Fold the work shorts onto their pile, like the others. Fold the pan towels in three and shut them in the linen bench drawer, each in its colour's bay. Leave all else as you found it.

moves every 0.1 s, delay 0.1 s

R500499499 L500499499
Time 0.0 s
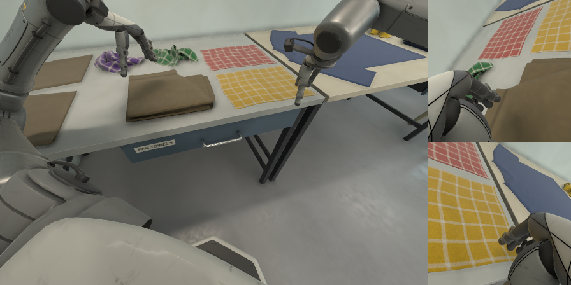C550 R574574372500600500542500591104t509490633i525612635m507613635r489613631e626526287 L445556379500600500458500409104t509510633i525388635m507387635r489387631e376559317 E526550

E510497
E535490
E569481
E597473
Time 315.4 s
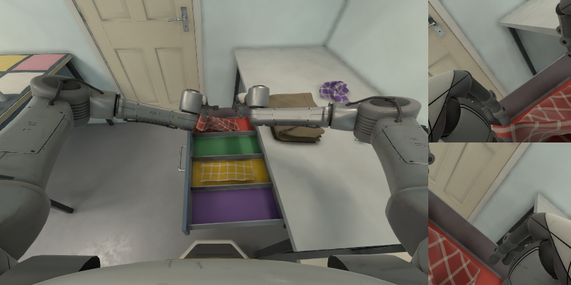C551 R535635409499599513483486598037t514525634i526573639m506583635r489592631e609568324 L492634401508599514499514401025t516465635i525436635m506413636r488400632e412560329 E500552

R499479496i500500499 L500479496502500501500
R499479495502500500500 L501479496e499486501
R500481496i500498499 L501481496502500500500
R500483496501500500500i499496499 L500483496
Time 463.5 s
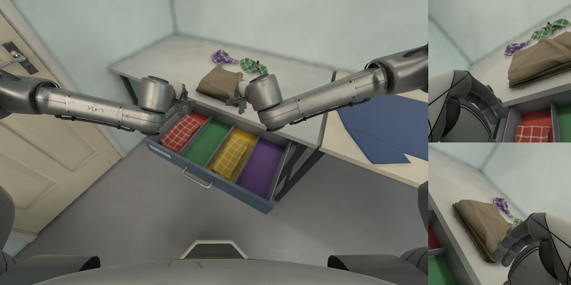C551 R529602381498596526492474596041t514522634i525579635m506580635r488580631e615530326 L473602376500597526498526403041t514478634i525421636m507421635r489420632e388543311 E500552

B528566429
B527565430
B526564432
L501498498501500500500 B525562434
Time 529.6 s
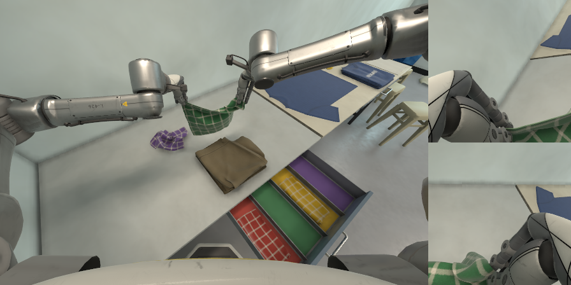C551 R530600387483597483519521596000t517542635i526554636m506554636r488551631e606517325 L473599381511598517493518402000t517456635i525446636m507448636r489449632e383560311 E500552

R501499501499513503500t502521492 Lt502480492
R501499501498513503500t502521492e494500503 Lt502480492
R501500501498514504500t502521492 Lt502480492
R501499501498514504500t502521492 Lt502480492
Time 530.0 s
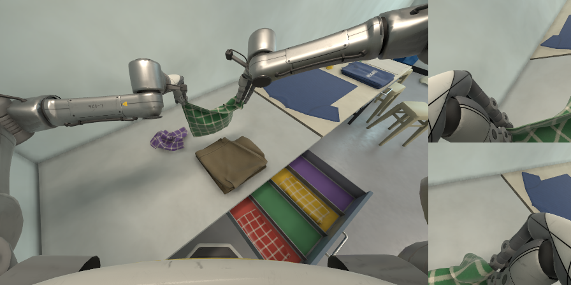C551 R529600389474595484536525590000t517542635i526554636m506554636r488551631e605518325 L473599381511598517493518402000t517456635i525446636m507448635r489449632e383560311 E500552

R501499501498513503500t502521492 Lt502480493
R501499502498513503500t502521492 Lt502480493
R501500502499514503500t502521492 Lt502480492
R501500502499514504500t502521492 Lt502480492
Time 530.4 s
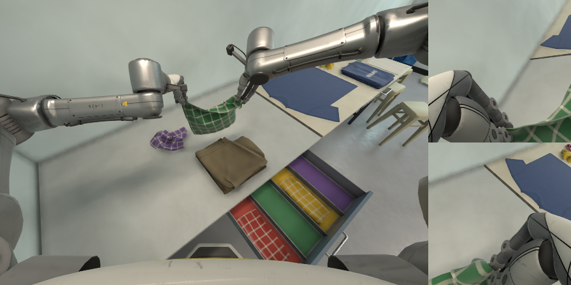C551 R529600390466593488552530580000t517542635i526554636m506554636r488551631e604518326 L473599381511598517493518402000t517456635i525446636m507448636r489449632e383560311 E500552

R501499502498513504500t502521492e494501503 Lt502481492
R502499501498513503500t502521492 Lt502481492
R502499501498513503500t502521492 Lt502480493
R501499502498514503500t502521492 Lt502480493
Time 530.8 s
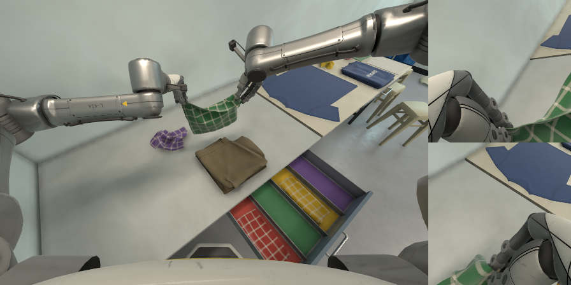C551 R529600391459591493565535567000t517542635i526554636m506554636r488551631e603518326 L473598381511598517493518402000t517457635i525446636m507449635r489449632e383560311 E500552

R501499502498513503500t502521492 Lt502480493
R501500501499511503500t502521492 Lt502480492
R501500501499509503500t502521492 Lt502480492
R502499500499507502500t502521492 Lt502480492
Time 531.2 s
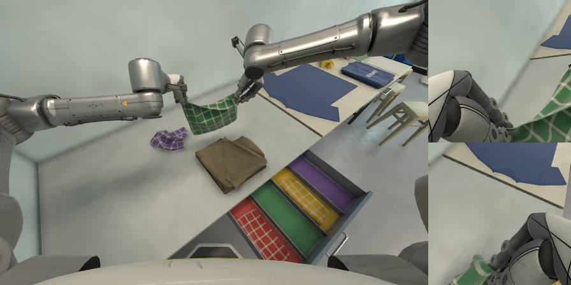C551 R530600393454589499575540553000t517542635i526554636m506554635r488551631e602519327 L473598381511598517493518402000t517456635i525446636m507448636r489449632e383560311 E500552

R502499499500504501500t502521492 Lt502480492
Rt502521492 Lt502480492
Rt502521492 Lt502480492
R500499499t502521492 Lt502480493
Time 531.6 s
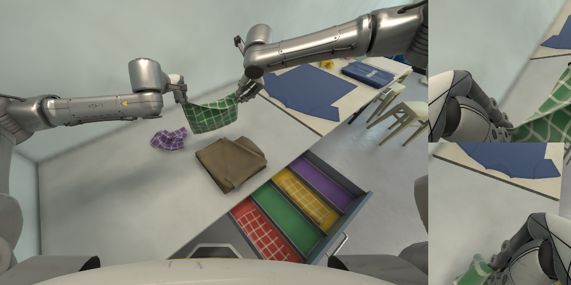C551 R530600393452588501578542547000t517542635i526554636m506554635r488551631e602519327 L473598381511598517493518402000t517456635i525446636m507448635r489449632e383560311 E500552

Rt502521492 Lt502480493
Rt502521492 Lt502480492
Rt502521492 Lt502481492
Rt502521492 Lt502481492
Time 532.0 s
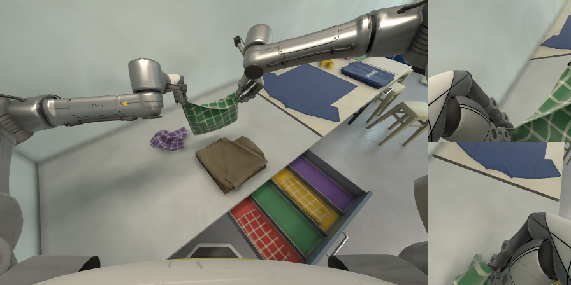C551 R530600393452588501578542547000t517542635i526554636m506554635r488551631e602519327 L473598381511598517493518402000t517456635i525446636m507448636r489449632e383560311 E500552

Rt502521492 Lt502480493
Rt502521492 Lt502480493
Rt502521492 Lt502480493
Rt502521492 Lt502480492
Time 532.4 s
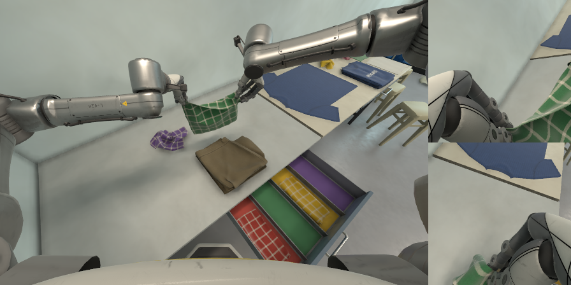C551 R530600393452588501578542547000t517542635i526554636m506554635r488551631e602519327 L473598381511598517493518402000t517456635i525446636m507448636r489449632e383560311 E500552

Rt502521492 Lt502480492
Rt502521492 Lt502480492
Rt502521492 Lt502481492
Rt502521492 Lt502480492
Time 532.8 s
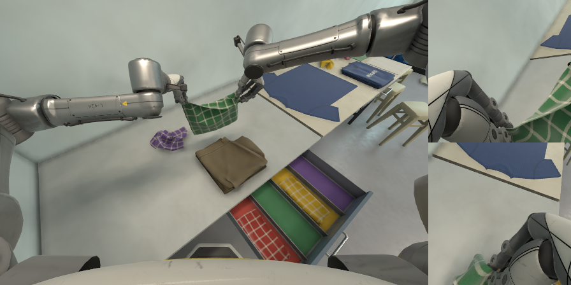C551 R530600393452588501578542547000t517542635i526554636m506554635r488551631e602519327 L473598381511598517493518402000t517456635i525446636m507448636r489449632e383560311 E500552

Rt502521492 Lt502480493 B499499500
Rt502521492 Lt502480493 B495496500
Rt502521492 Lt502480493 B487491500
Rt502521492 L502498497500500500500t502480492 B478485500
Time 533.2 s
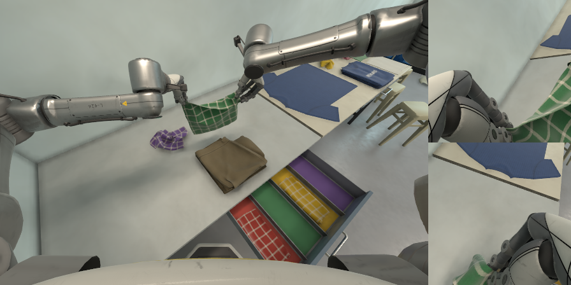C552 R530600393452588501578542547000t517542635i526554636m506554635r488551631e602519327 L473599381511598517493518402000t517456635i525446636m507448636r489449632e384560310 E500552

Rt502521492 Lt502480492 B470480500
Rt502521492 Lt502481492 B463475500
Rt502521492 Lt502481492 B457470500
Rt502521492 Lt502480493 B452466501
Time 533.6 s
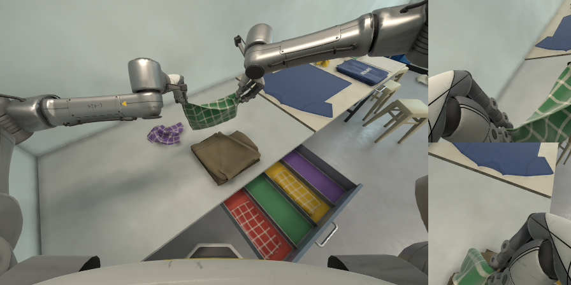C552 R530600393452588501578542547000t517542635i526554636m506554635r488551631e603519326 L473598380512598517493518402000t517456635i525446636m507448636r489449632e384560310 E500552

Rt502521492 Lt502480493 B448464501
Rt502521492 Lt502480493 B445462500
Rt502521492 Lt502480492 B444461500
Rt502521492 Lt502480492 B443461500
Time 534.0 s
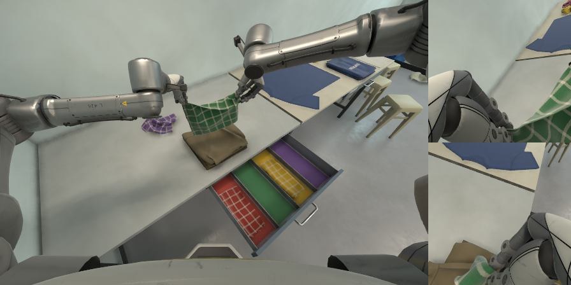C551 R530600393452588501578542547000t517542635i526554636m506554635r488551631e602519327 L473599381511598517493518402000t517456635i525446636m507448636r489449632e383560310 E500552

Rt502521492 Lt502480492 B444461500
Rt502521492 L500499499t502480492 B446463500
Rt502521492 Lt502480492 B449465501
Rt502521492 Lt502480492 B454469501
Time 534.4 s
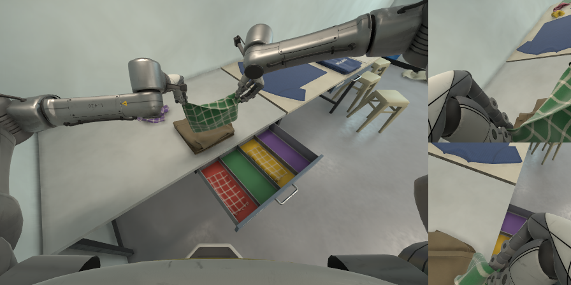C551 R530600394452588501578542547000t517542635i526554636m506554635r488551631e601519328 L473598381511598517493518402000t517456635i525446636m507448635r489449632e383560311 E500552

Rt502521492 Lt502480493 B461473500
Rt502521492 Lt502480493 B467477500
Rt502521492 Lt502480492 B474482500
Rt502521492 Lt502481492 B483488500
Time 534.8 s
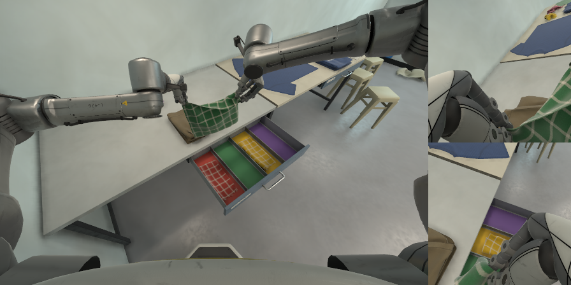C551 R530600394452588501578542547000t517542635i526554636m506554635r488551631e601520329 L473598382511598517493518402000t517456635i525446636m507448636r489449632e383560312 E500552

Rt502521492 Lt502481492 B492494500
Rt502521492 Lt502480493 B498496501
Rt502521492 Lt502480493 B502493504
Rt502521492 Lt502480493 B505485509
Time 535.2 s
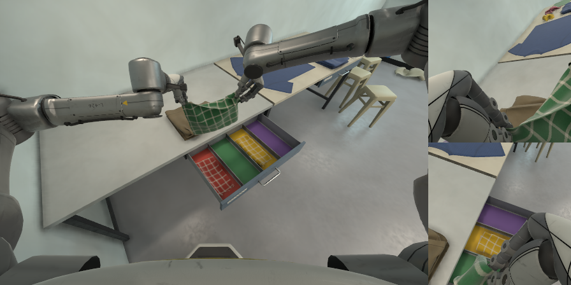C551 R530600394452588501578542547000t517542635i526554636m506554635r488551631e601520328 L473598382511598517493518402000t517457635i525446636m507449635r489449632e383560312 E500552

Rt502521492 Lt502480492 B507477514
Rt502521492 Lt502480492 B509470519
Rt502521492 Lt502480492 B511463523
Rt502521492 Lt502481492 B513457526
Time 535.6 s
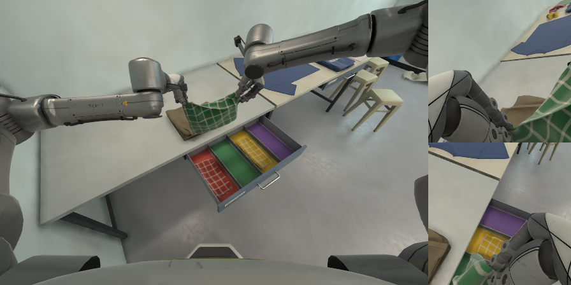C551 R530600394452588501578541547000t517542635i526554636m506554635r488551631e604519329 L473598381512598517493518402000t517456635i525446636m507448635r489449632e386560311 E500552

Rt502521492 Lt502480492 B515451529
Rt502521492 Lt502480493 B517446533
Rt502521492 Lt502480493 B519441536
Rt502521492 Lt502480492 B520438538
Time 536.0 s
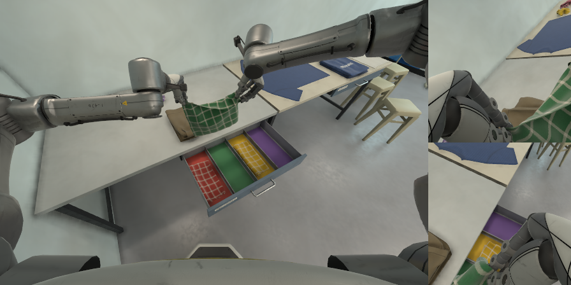C551 R530600394452588501578541547000t517542635i526554636m506554635r488551631e602519328 L473598381512598517493518402000t517457635i525446636m507449635r489449632e384560311 E500552

Rt502521492 Lt502480492 B521435540
Rt502521492 Lt502480492 B522432541
Rt502521492 Lt502480492 B522431542
Rt502521492 Lt502480492 B522431542
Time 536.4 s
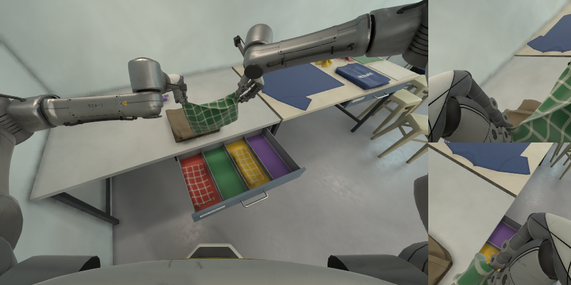C551 R530600394452588501578542547000t517542635i526554636m506554635r488551631e602519328 L473598381511598517493518402000t517456635i525446636m507449635r489449632e383560311 E500552

Rt502521492 Lt502480492 B522431542
Rt502520492 Lt502480492 B522433541
Rt502520492 Lt502480493 B521435539
Rt502521492 Lt502480493 B520438538
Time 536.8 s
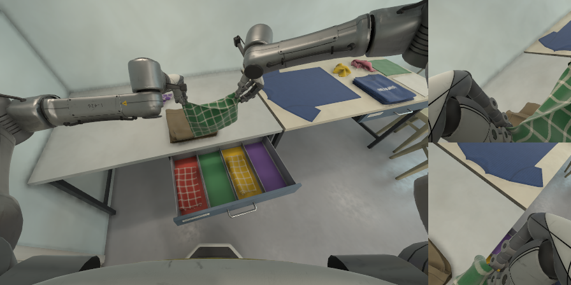C551 R530600394452588501578542547000t517542635i526554636m506554635r488551631e601519328 L473598381511598517493518402000t517456635i525446636m506449635r489449632e383560311 E500552

Rt502521492 Lt502480493 B518442536
Rt502520492 Lt502481492 B517446533
Rt502520492 Lt502481492 B515452529
Rt502520492 Lt502481492 B513458525
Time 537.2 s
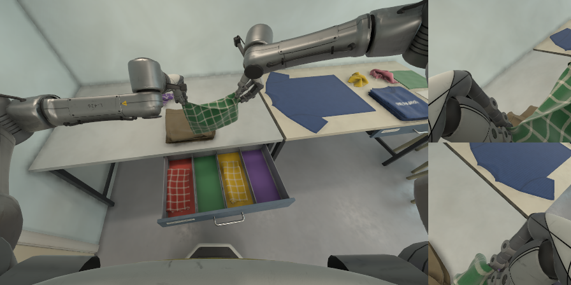C551 R530600393452588501578542547000t517542635i526554636m506554635r488551631e601519327 L473598381511598517493518402000t517456635i525446636m506449635r489449632e383560311 E500552

Rt502520492 Lt502480493 B511464522
Rt502520492 Lt502480493 B509471518
Rt502520492 Lt502480493 B507478513
Rt502520492 Lt502481493 B504485509
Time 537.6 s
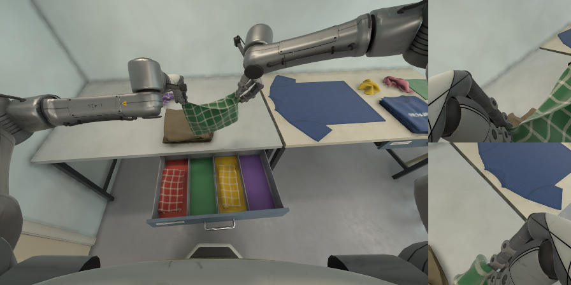C551 R529600393452588501577542547000t517542635i526554636m506554635r488551631e601519327 L473598381511598517493518402000t517456635i525446636m506449635r489449632e382560310 E500552

Rt502520492 Lt502481492 B502493504
Rt502520492 Lt502481492 B502493502
Rt502520492 Lt502481493 B505485502
Rt502520492 Lt502480493 B509472504
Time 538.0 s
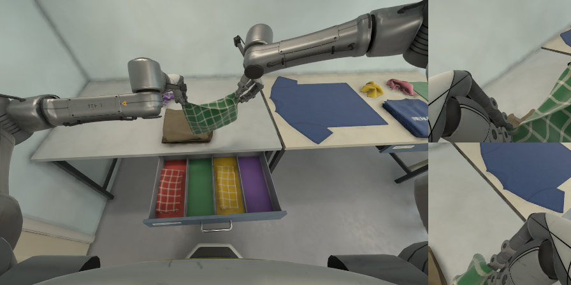C551 R530600393452588501578542547000t517542635i526554636m506554635r488551631e602519327 L473598381511598517493518402000t517456635i525446636m506449635r489449632e383560311 E500552

Rt502520492 Lt502480493 B513460506
Rt502520492 Lt502480493 B515450507
Rt502520492 Lt502481493 B517443508
Rt502520492 Lt502481492 B519440508
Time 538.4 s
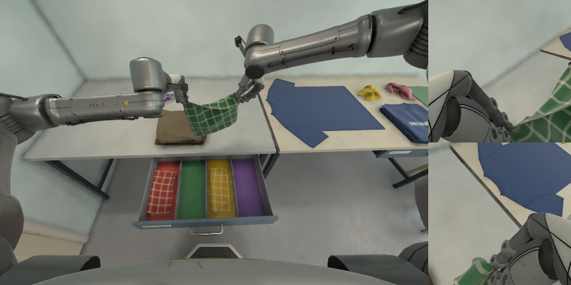C551 R531600394452588501578542547000t517542635i527554636m506554635r488551631e606520328 L474598382511598517493518402000t517456635i525446636m506449635r489449632e387560312 E500552

R498498497500500500500t502520492 Lt502481492 B519441508
Rt502520492 Lt502481492 B517444508
Rt502520492 Lt502480493 B515451507
R498498498t502520492 Lt502480493 B513460506
